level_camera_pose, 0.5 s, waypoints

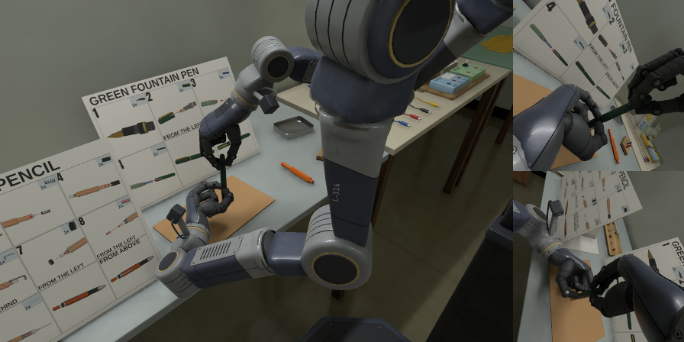R -71 435 615, 4 100 3, -98 5 -18, 4, tips 16 37 124, 24 57 125, 6 55 125, -9 40 60, -21 41 54. L -67 512 621, 72 -6 69, 68 -10 -72, 0, tips 17 -35 106, 19 -56 108, 6 -45 63, -10 -43 57, -20 -38 54. Base. Camera 611, 0 60 80, 100 0 0
R482609404504600503402505482004t500500500i500500500m500500500r500500500l500500500 L483628405572494569568490428000t500500500i500500500m500500500r500500500l500500500 B500500500

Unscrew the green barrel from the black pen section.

R482609404504600502472503404000t501508497i499494498m500498498r499501497l499501497 L483628405572495569569489428000t503481490i503517487m500500501r500501500l501500500
